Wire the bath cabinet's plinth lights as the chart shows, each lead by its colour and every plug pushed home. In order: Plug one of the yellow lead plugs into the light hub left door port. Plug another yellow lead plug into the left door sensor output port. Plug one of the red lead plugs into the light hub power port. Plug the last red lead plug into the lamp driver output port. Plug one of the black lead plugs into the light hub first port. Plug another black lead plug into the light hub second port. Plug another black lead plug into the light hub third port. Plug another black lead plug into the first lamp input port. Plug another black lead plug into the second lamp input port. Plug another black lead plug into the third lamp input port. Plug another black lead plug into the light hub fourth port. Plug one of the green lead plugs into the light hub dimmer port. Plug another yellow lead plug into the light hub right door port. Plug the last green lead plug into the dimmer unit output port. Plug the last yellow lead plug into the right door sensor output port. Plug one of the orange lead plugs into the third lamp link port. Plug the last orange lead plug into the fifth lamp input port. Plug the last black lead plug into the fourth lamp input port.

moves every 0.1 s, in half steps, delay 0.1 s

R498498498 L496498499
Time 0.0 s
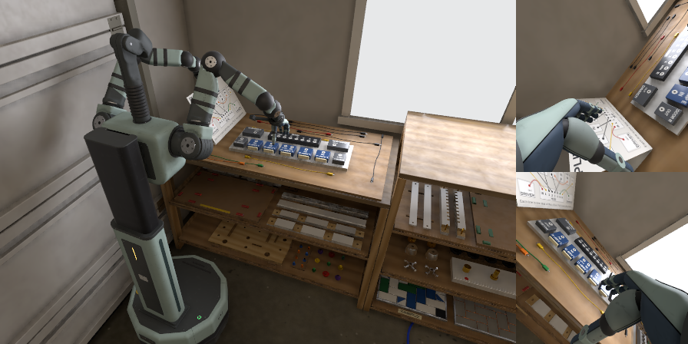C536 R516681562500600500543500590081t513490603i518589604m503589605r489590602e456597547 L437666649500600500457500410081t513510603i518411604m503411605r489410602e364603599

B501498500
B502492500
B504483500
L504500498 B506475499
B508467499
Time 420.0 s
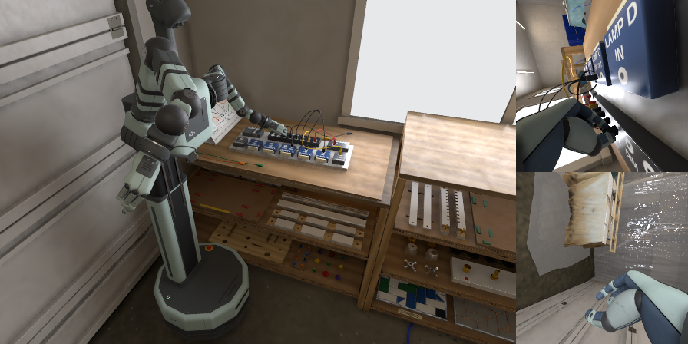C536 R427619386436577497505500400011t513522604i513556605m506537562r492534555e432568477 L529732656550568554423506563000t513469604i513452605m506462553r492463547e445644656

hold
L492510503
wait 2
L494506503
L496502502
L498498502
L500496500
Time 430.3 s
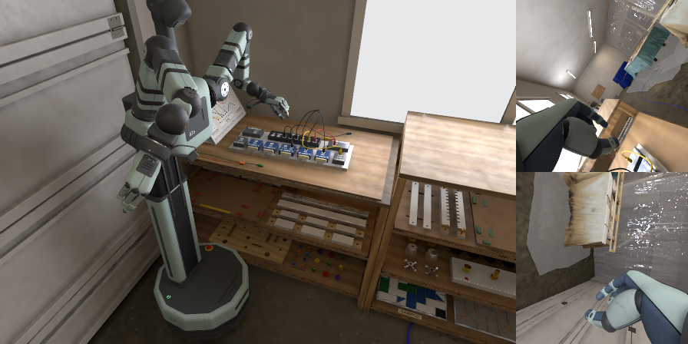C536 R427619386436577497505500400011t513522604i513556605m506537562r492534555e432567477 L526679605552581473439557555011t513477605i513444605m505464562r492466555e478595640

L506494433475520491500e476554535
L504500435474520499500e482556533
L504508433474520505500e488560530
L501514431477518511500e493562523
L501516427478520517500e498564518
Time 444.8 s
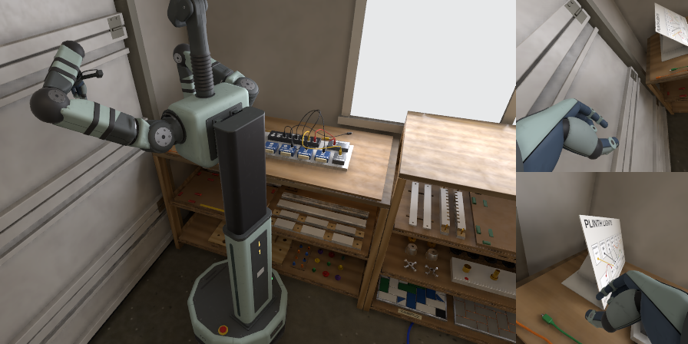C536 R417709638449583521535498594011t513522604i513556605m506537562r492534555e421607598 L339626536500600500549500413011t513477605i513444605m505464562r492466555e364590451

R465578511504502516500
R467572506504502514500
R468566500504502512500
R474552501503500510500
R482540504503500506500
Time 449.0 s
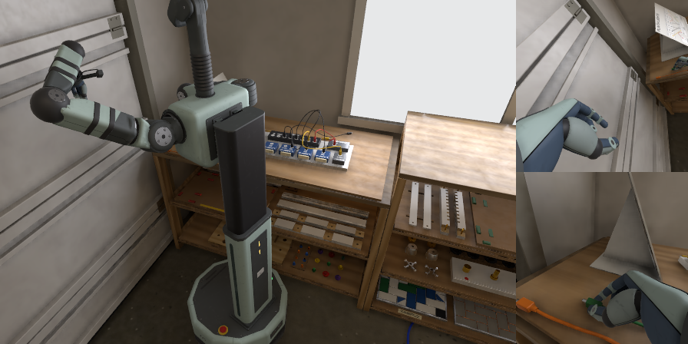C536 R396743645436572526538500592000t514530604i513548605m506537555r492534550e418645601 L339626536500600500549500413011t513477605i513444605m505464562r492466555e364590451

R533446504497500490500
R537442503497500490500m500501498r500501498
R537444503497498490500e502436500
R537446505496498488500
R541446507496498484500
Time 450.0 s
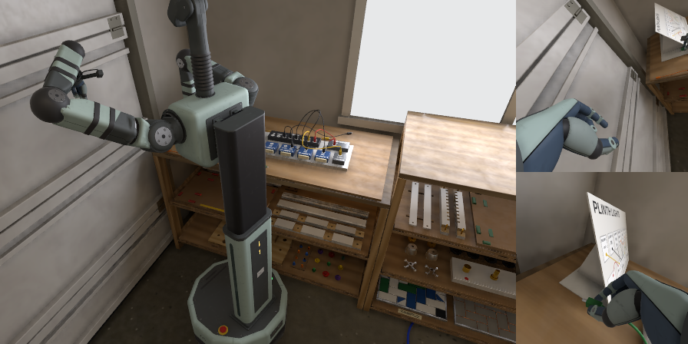C536 R416715648456588519536498593002t514529605i513549605m506538553r491536547e424608604 L339626536500600500549500413011t513477605i513444605m505464562r492466555e364590451

R552450512493498477500
R554452511493498479500
R556454511493498479500
R558456511493498479500
R558462509493500479500
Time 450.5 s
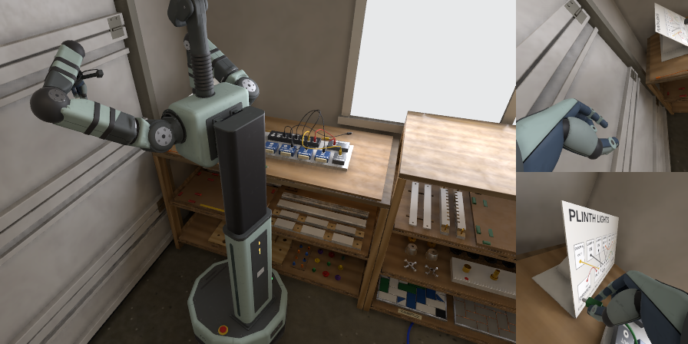C536 R431702650475596512534497594002t514529605i513549605m506538553r491536547e435591604 L339626536500600500549500413011t513477605i513444605m505464562r492466555e364590451

R562466508493500479500
R560472509493498479500
R562478510493498479500
R562486510493498477500
R562494510493498477500
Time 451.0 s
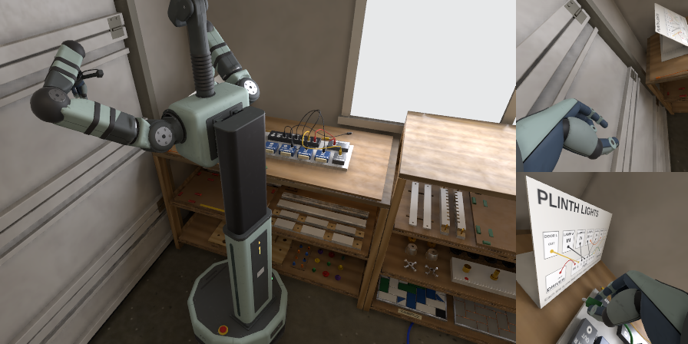C536 R447694652495600506532496595002t514529605i513549605m506538553r491536547e444582604 L339625536500600500549500413011t513477605i513444605m505464562r492466555e364590451

R562498512493498477500
R564500512493498477500
R564504512493498477500
R566506512495498476500
R570508511493498477500
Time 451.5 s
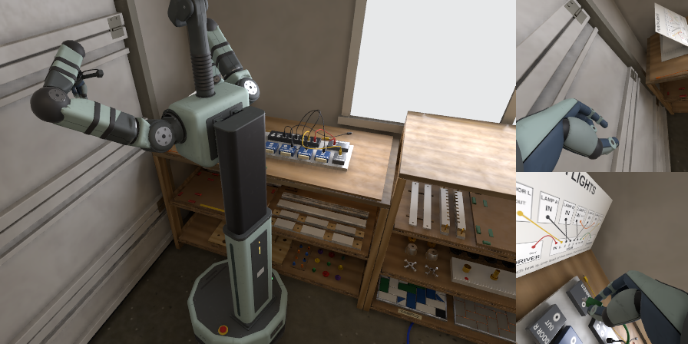C536 R464693655516599499529496596002t514529605i513549605m506538553r491536547e447582607 L339625536500600500549500413011t513477605i513444605m505464562r492466555e364590451

R574506513493498477500
R574506513493498475500
R570506511493498475500t501510497i501490497
R568508510493498477500t501509497i501491497
R566510510495498476500
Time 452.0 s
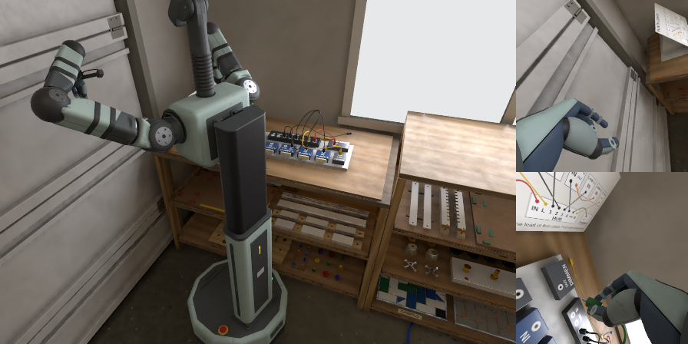C536 R484695658538592493526497596002t514529605i513549605m506538553r491536547e448588613 L339625536500600500549500413011t513477605i513444605m505464562r492466555e364590451

R564512510495498476500
R564514508493498477500
R561516506493498479500
R561520502495498480500
R559530503496498482500
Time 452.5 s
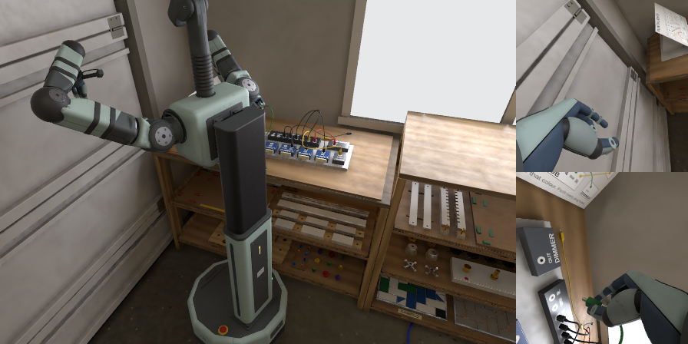C536 R501698660557582488524498597001t514529604i513549605m506538553r491536547e448597621 L339625536500600500549500413011t513477605i513444605m505464562r492466555e364590451

R559540503496498484500
R553548503496498486500
R545554502496498488500
R534556500497498490500
R528556496499500494500
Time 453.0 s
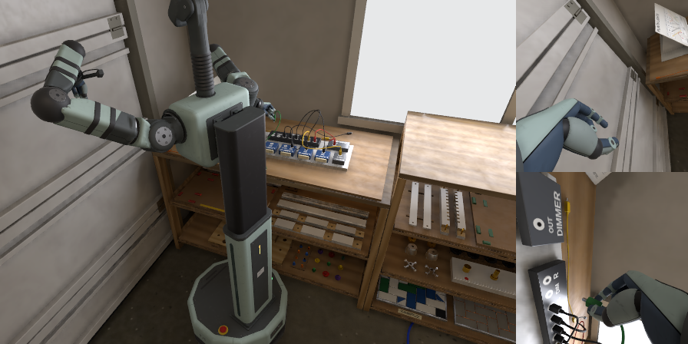C536 R516710661568572486522499598001t514529604i513549605m506538553r491536547e448615629 L339625536500600500549500413011t513477605i513444605m505464562r492466555e364590451

R522556495500500498500
R516556496
R508548499500500500500
R500536502
R498520500
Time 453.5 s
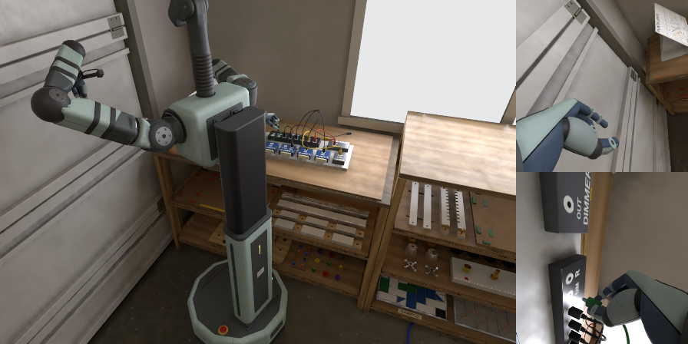C536 R521724661570570485522499598001t514530604i513549605m506538553r491536547e450631633 L339625536500600500549500413011t513477605i513444605m505464562r492466555e364590451

hold
hold
R502498498
hold
R502502498
R501504496500500498500
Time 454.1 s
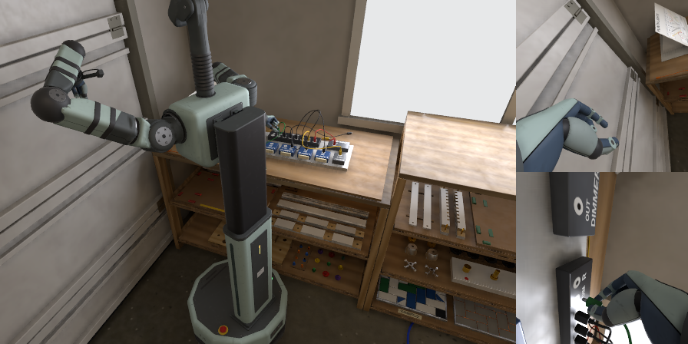C536 R520727661570570485522499598001t514530604i513549605m506538553r491536547e450634633 L339625536500600500549500413011t513477605i513444605m505464562r492466555e364590451

R501506496498500496500
R499506496498500496500
R498506496499500496500
R497504494499500496500
hold
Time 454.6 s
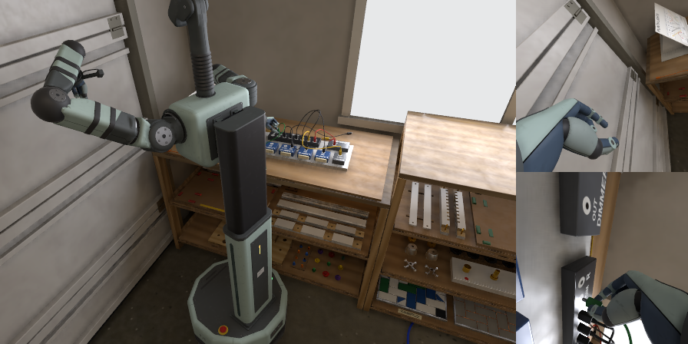C536 R520729660572567484522500598001t514530604i513549605m506538553r491536547e449637632 L339625536500600500549500413011t513477605i513444605m505464562r492466555e364590451

hold
R502500498
hold
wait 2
R502500500500500498500
R502500500502500498500
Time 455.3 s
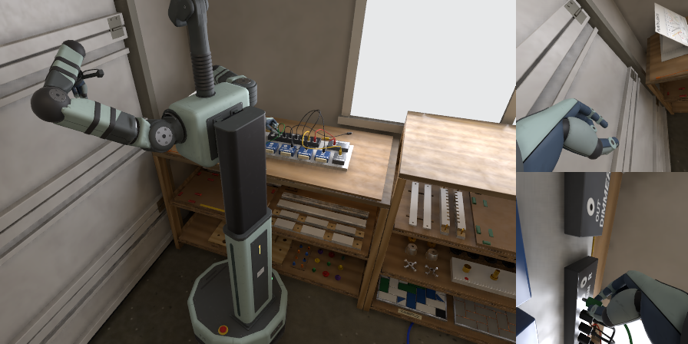C536 R520729660573567484522500598001t514530604i513549605m506538553r491536547e449637632 L339625536500600500549500413011t513477605i513444605m505464562r492466555e364590451

R504500498502500498500
R504498498502500498500
R502500498
R502502498
R502504500
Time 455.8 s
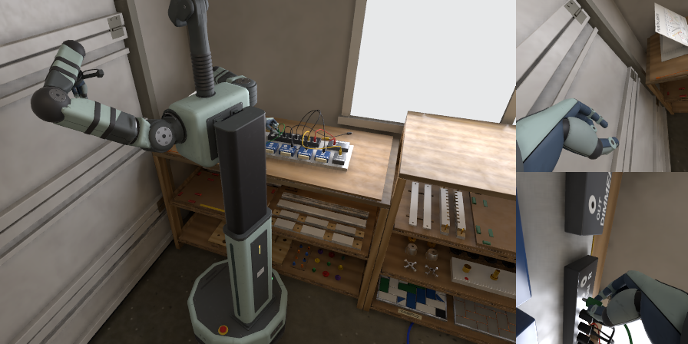C536 R520729660574566485522498598001t514530604i513549605m506538553r491536547e448639631 L339625536500600500549500413011t513477605i513444605m505464562r492466555e364590451

R502506500
R502506500
R502506498t501510497i502490497
R502504498500500500500t501512496i502488496
Rt502514495i503486495
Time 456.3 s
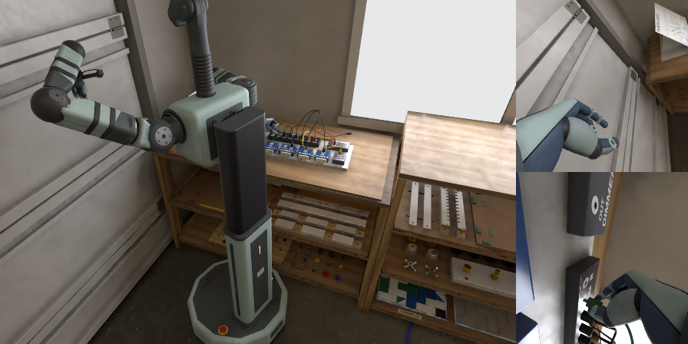C536 R520730660574565485522498598001t513530604i513549605m506538553r491536547e448640631 L339625536500600500549500413011t513477605i513444605m505464562r492466555e364590451

Rt502515494i503484493
Rt503517493i503482492
Rt503518492i503480491
Rt503521491i503478490
Rt504529485i506471484
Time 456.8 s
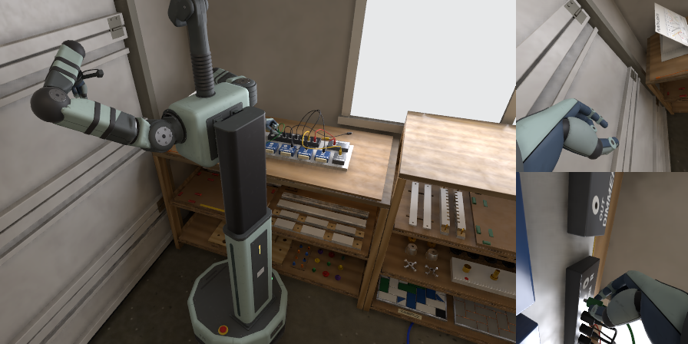C536 R520730660574565485522498598000t513530604i513549605m506538553r491536547e448640631 L339626536500600500549500413011t513477605i513444605m505464562r492466555e364590451

Rt505530484i507470483
hold
R502502498i507470482
R502504498
R502506498
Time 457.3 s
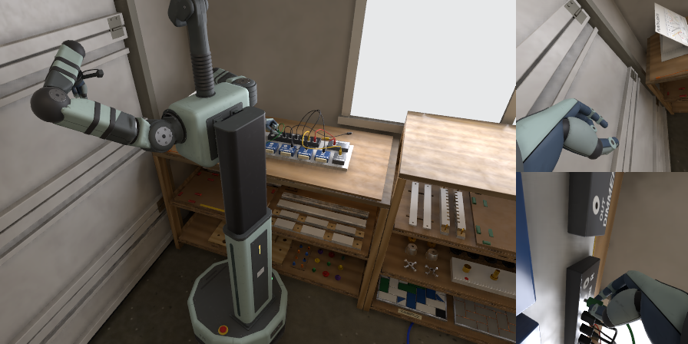C536 R520730660574565485521498598000t513531604i513549605m506538553r491536547e448640631 L339625536500600500549500413011t513477605i513444605m505464562r492466555e364590451

R501508496
R499510496
R499510496
R499512496
hold
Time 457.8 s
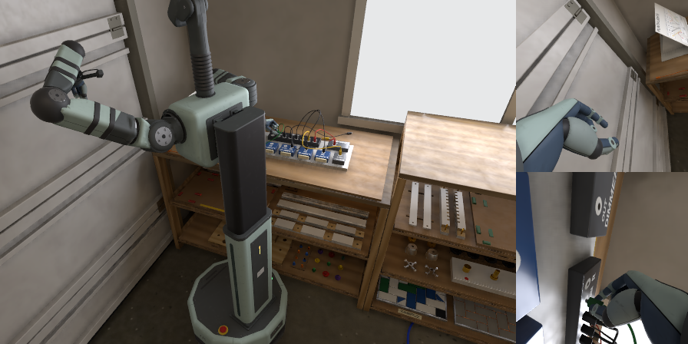C536 R520731660575565485521498598000t513531604i513549605m506538553r491536547e448641631 L339626536500600500549500413011t513477605i513444605m505464562r492466555e364590451

hold
hold
hold
R501510494
R501512494
R501514494
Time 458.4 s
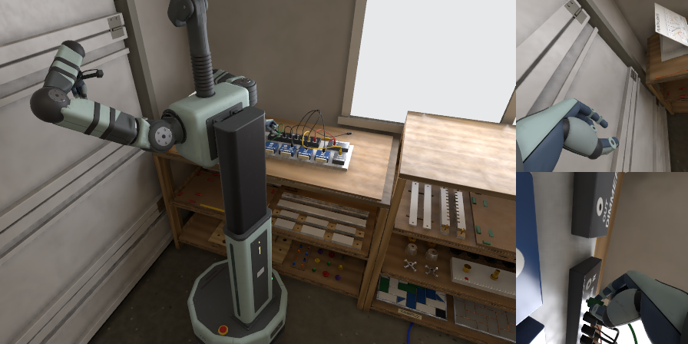C536 R520731660575565485521497598000t512532603i513549605m506538553r491536547e448641631 L339626536500600500549500413011t513477605i513444605m505464562r492466555e364590451

R501514494
R499512494
R497512492
hold
hold
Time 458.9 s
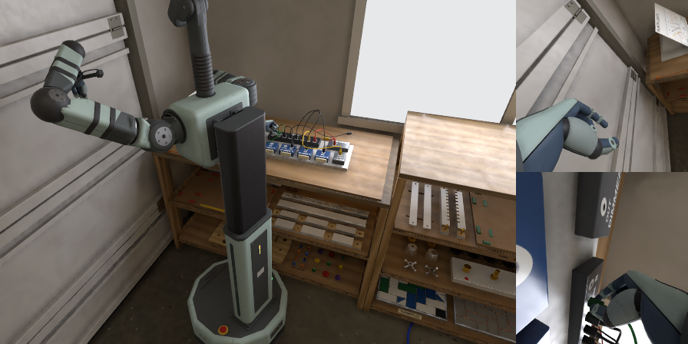C536 R520732660575565486521497598000t512532603i513550605m506538553r491536547e448642631 L339625536500600500549500413011t513477605i513444605m505464562r492466555e364590451

Rt507527485
hold
hold
R499508494
R499504496
R499500496
R500498498
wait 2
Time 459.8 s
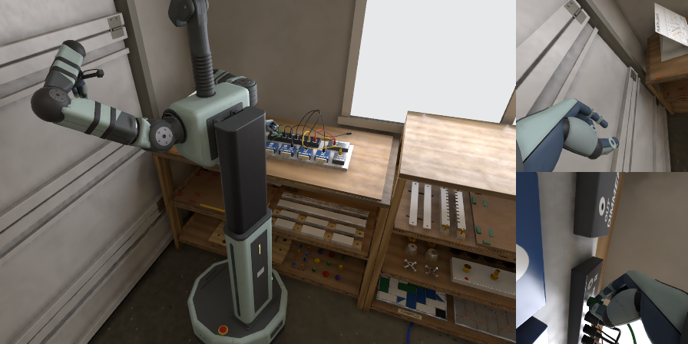C536 R520732660574565485521498598000t514532603i513550605m506538553r491536547e448641631 L339625536500600500549500413011t513477605i513444605m505464562r492466555e364590451

Rt504522490i505475488
Rt501508497i501491497
Rt500499500i500501500
hold
Rt500499500
Ri500500499
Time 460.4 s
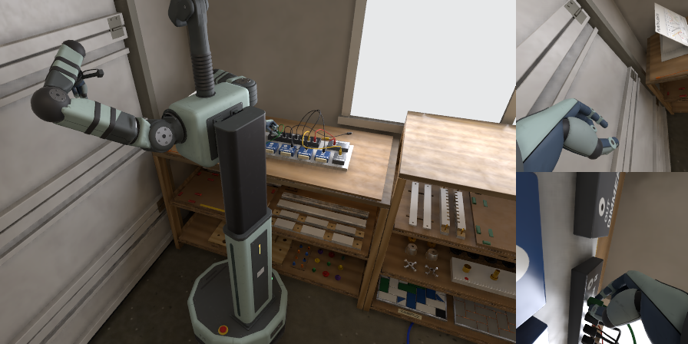C536 R520732660574565485522498598002t513530604i513552606m506538553r491536547e448641631 L339625536500600500549500413011t513477605i513444605m505464562r492466555e364590451

Rt501497500i500501500
Rt500494500i500504499m500499502r500499502
Rt500494501i500505500m500500504r500499504
Rt499495501i500503500m500499507r501498505
Ri500501500m499499506r501499505
Ri500499500m499500505r500499504
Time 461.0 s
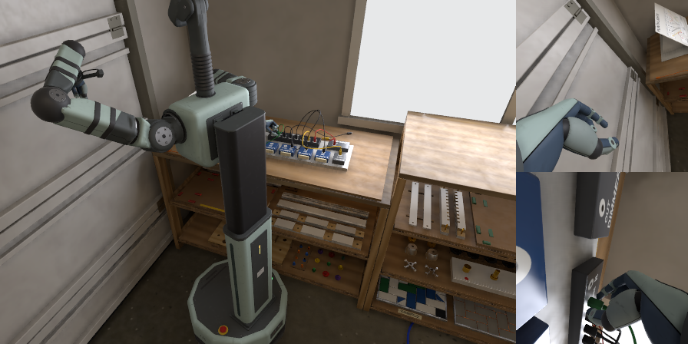C536 R520732660574565485522498598011t513524604i513557605m506537556r491534551e448641631 L339625536500600500549500413011t513477605i513444605m505464562r492466555e364590451

R500496498m500500503r500500503
R496488499m500500502
R488476502
R478460505
R470450506
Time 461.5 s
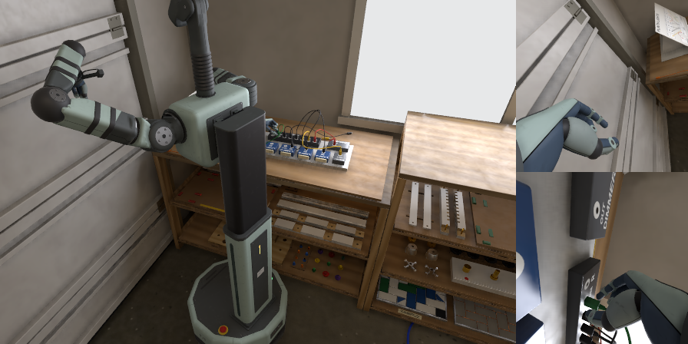C536 R519730660574566485522498598011t513523605i513557605m505536562r492534555e447639631 L339625536500600500549500413011t513477605i513444605m505464562r492466555e364590451

R466448504
R468450504
R476458503
R484468502
R492484501
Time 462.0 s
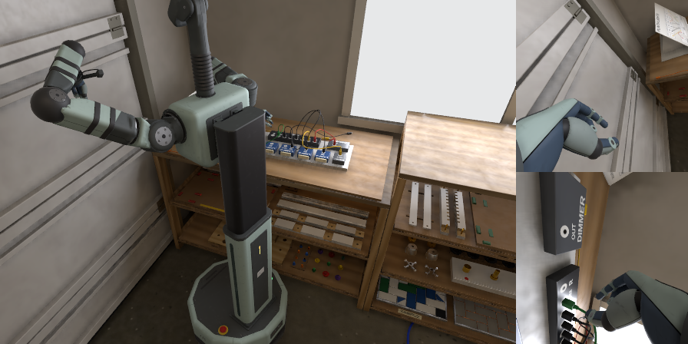C536 R510717662574566485521498598011t513523605i513557605m505536562r492534555e443625628 L339625536500600500549500413011t513477605i513444605m505464562r492466555e364590451

R498494500
hold
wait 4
R502502500
hold
hold
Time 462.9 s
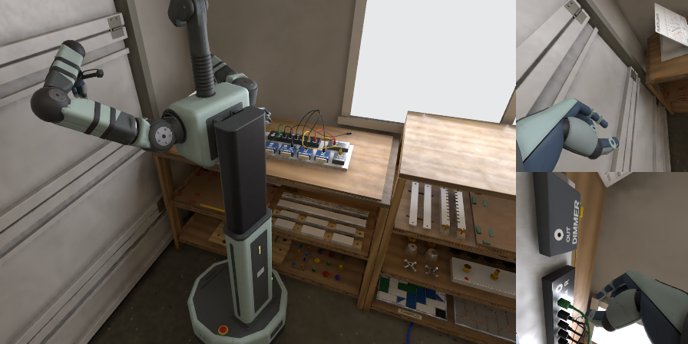C536 R509715662574565485522498598011t513523605i513557605m505536562r492534555e442623627 L339625536500600500549500413011t513477605i513444605m505464562r492466555e364590451

hold
R499494504503500506500
R493490511504500512500
R486486518505502520500
R483484522505502526500
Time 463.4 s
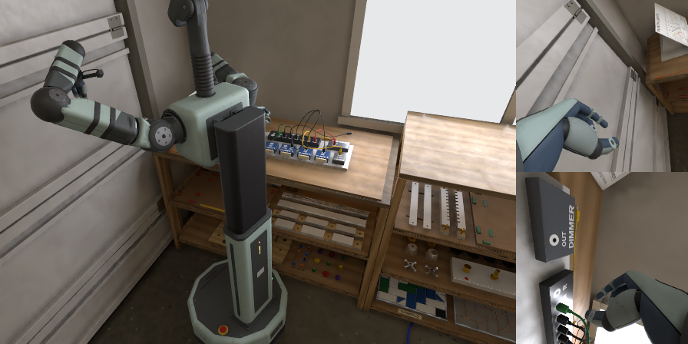C536 R508714664570570486522498598011t513523605i513557605m505536562r492534555e444620628 L339625536500600500549500413011t513477605i513444605m505464562r492466555e364590451

R479484525508502529500
R481486525510502531500
R481486527510502531500
R483488526508500531500
R485490528508500531500
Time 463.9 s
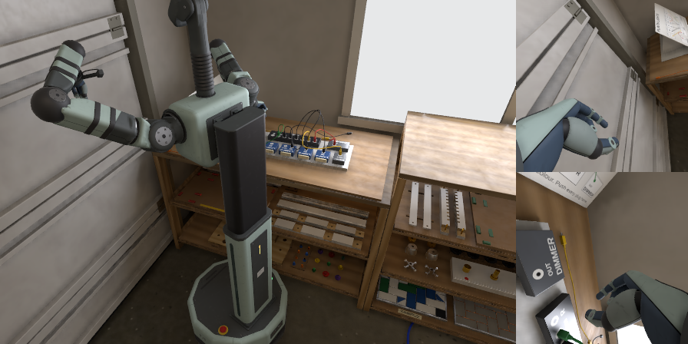C536 R501711671548587491525496597011t513523605i513557605m505536562r492534555e453608629 L339625536500600500549500413011t513477605i513444605m505464562r492466555e364590451

R487494528508502533500
R487494526508502533500
R489494524508502531500
R491494523510502531500
R491496525510502531500
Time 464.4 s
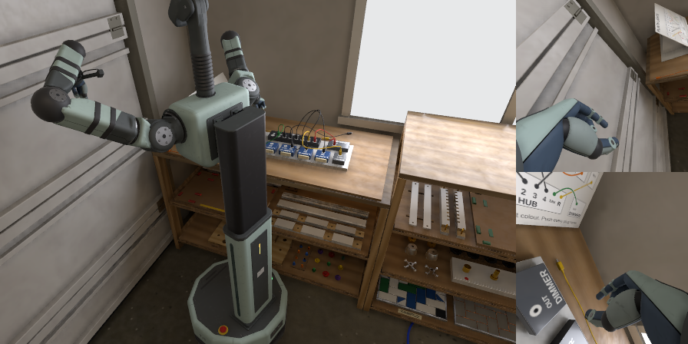C536 R497710679518598499527496596011t513523605i513557605m505536562r492534555e470599631 L339625536500600500549500413011t513477605i513444605m505464562r492466555e364590451

R491500525508502533500
R493504525508502533500
R495508527510502531500
R495510527510500531500
R495514527508500531500
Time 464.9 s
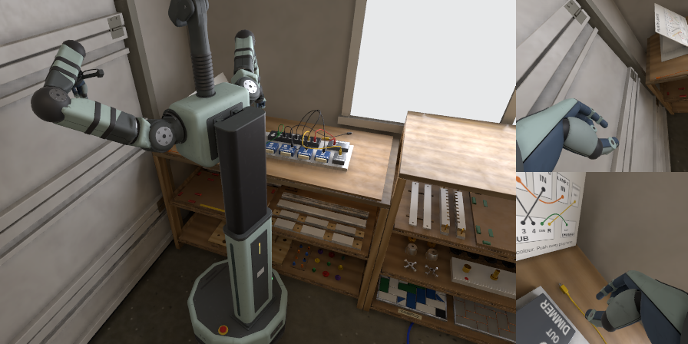C536 R494711686492599506530497595011t513523605i513557605m505536562r492534555e483600632 L339625536500600500549500413011t513477605i513444605m505464562r492466555e364590451

R495518527508502531500
R497522527508502531500
R499526524508502533500
R503528522510502533500
R503530520510502533500
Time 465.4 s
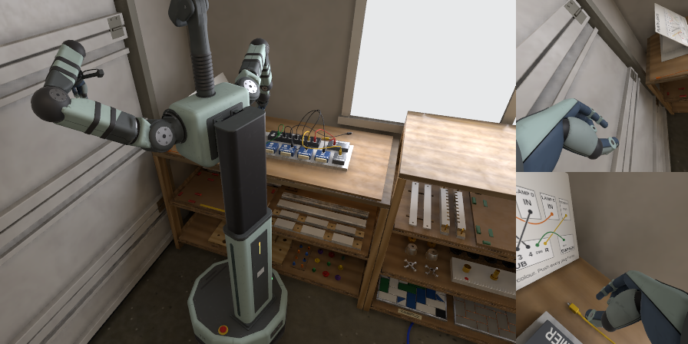C536 R492717694464592514532499595011t513523605i513557605m505536562r492534555e498610634 L339625536500600500549500413011t513477605i513444605m505464562r492466555e364590451

R504532518508502531500
R504532516508502529500
R503530510507500521500
R503528506506500513500
R504524503503500510500
